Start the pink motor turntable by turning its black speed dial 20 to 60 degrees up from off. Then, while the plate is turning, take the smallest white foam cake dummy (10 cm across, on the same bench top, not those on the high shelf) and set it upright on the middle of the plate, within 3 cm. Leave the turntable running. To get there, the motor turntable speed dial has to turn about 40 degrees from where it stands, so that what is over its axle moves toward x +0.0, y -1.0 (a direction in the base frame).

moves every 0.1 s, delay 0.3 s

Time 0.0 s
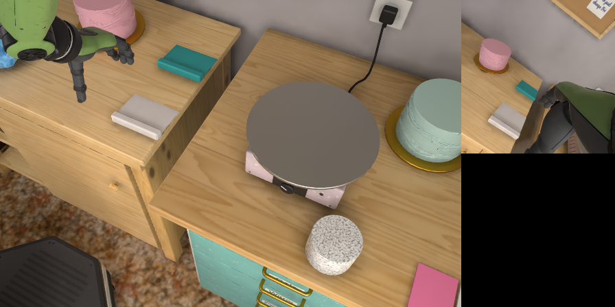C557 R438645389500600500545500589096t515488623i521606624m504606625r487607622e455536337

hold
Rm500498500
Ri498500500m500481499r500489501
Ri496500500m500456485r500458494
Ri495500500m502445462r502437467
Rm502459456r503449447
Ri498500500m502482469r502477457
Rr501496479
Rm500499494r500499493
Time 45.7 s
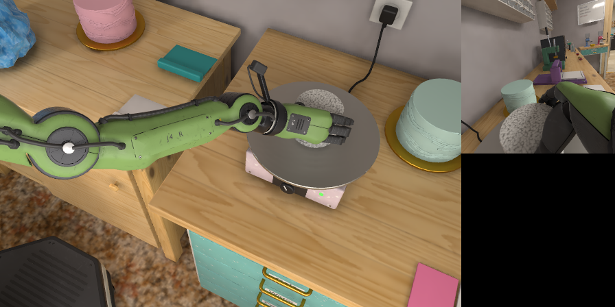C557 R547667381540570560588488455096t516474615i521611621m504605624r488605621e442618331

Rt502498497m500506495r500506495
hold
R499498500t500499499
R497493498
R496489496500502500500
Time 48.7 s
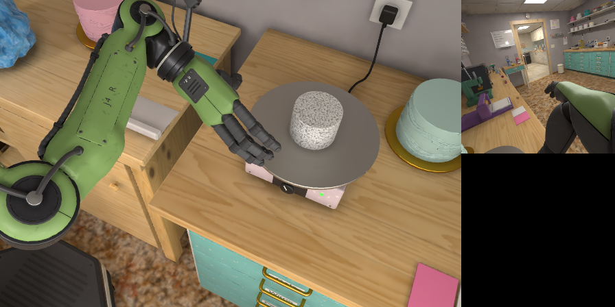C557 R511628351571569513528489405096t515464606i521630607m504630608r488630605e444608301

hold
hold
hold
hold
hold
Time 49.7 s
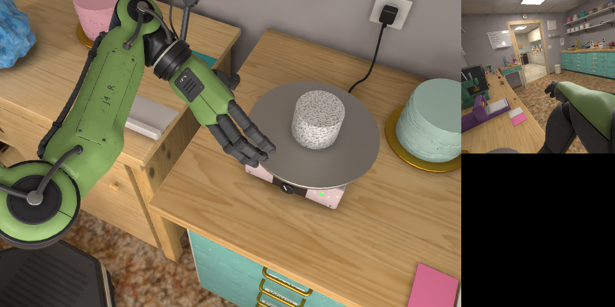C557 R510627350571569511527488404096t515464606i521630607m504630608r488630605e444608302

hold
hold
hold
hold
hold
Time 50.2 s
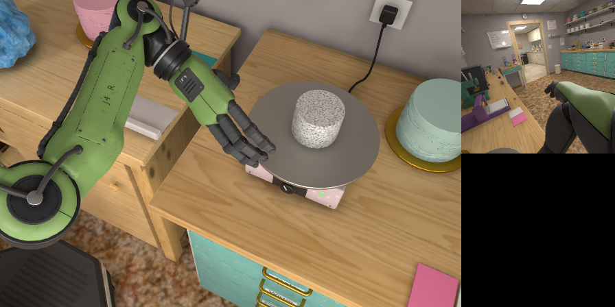C557 R510627350571569511527488404096t515464606i521630607m504630608r488630605e444608302

hold
hold
hold
hold
hold
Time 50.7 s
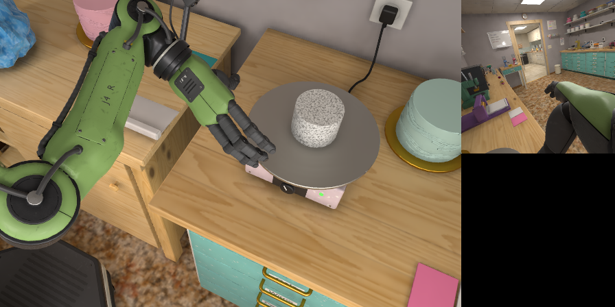C557 R510627350571569511527488404096t515464606i521630607m504630608r488630605e444608302

hold
hold
hold
hold
hold
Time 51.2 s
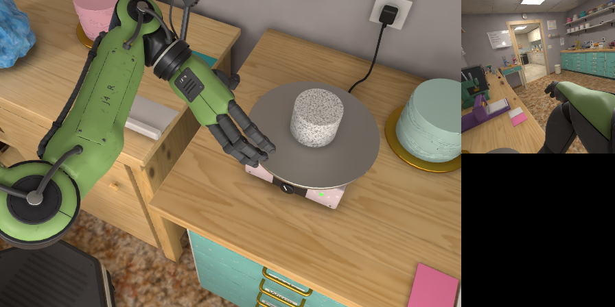C557 R510627350571569511527488404096t515464606i521630607m504630608r488630605e444608302

hold
hold
hold
hold
hold
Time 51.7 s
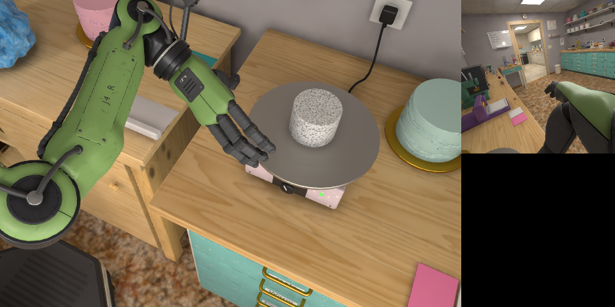C557 R510627350571569511527488404096t515464606i521630607m504630608r488630605e444608302

hold
hold
hold
hold
hold
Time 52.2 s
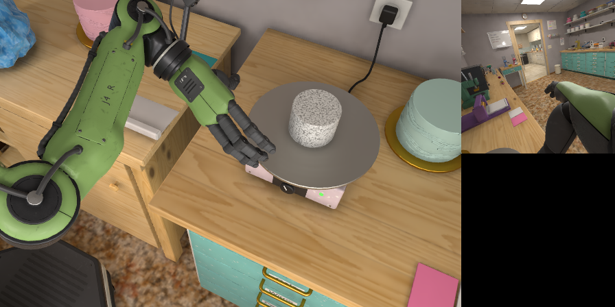C557 R510627350571569511527488404096t515464606i521630607m504630608r488630605e444608302

hold
hold
hold
hold
hold
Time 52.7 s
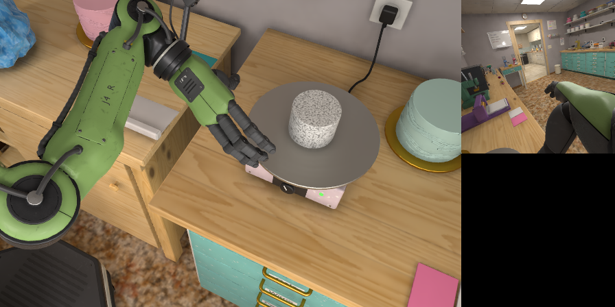C557 R510627350571569511527488404096t515464606i521630607m504630608r488630605e444608302

hold
hold
hold
hold
hold
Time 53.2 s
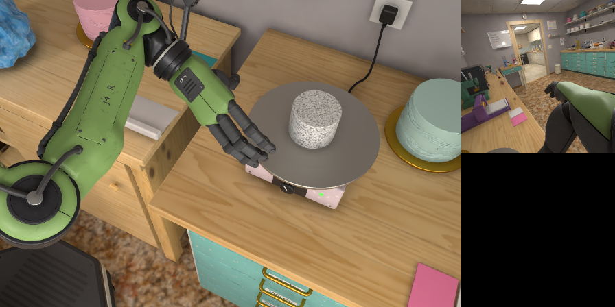C557 R510627350571569511527488404096t515464606i521630607m504630608r488630605e444608302

done
